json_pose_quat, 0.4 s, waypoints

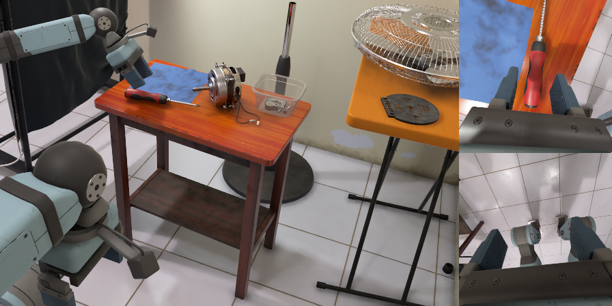R 510 38 783, 0 0 -100, 0 -100 0, 94. L 179 756 654, 56 10 -82, 17 -99 0, 49. Camera 804 -302 1312, -26 76 -59, 93 36 7
{"right": {"position": [0.510, 0.038, 0.783], "rotation": [0.000, -1.000, 0.000, 0.000], "gripper": 0.094}, "left": {"position": [0.179, 0.756, 0.654], "rotation": [0.026, -0.951, -0.079, -0.299], "gripper": 0.049}}

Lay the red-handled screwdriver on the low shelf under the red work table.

{"left": {"position": [0.179, 0.754, 0.609], "rotation": [0.026, -0.951, -0.082, -0.298]}}
